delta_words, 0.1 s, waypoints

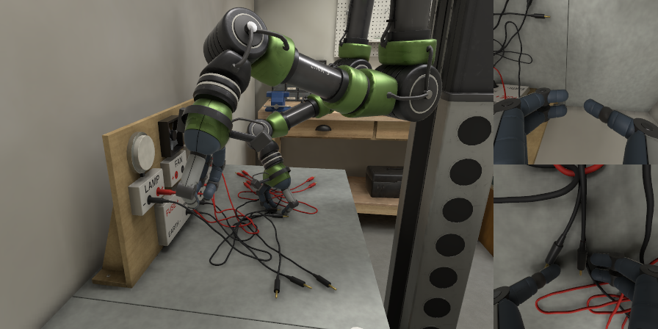R 83 450 871, 4 100 4, -64 0 77, 40, tips 0 -29 130, 12 27 131, -12 28 131. L -78 208 437, -22 97 4, -18 0 -98, 20, tips 0 19 129, 12 -18 130, -12 -18 130. Base. Camera 1252, -1 33 95, 100 2 0

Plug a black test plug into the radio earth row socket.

R left 8 up 1 away 1 tipnear 2 cw 2 tipleft 2 close 13t500510495i500492497m500492497 L right 0 close 1t500500500i500499500m500499500 B500500500
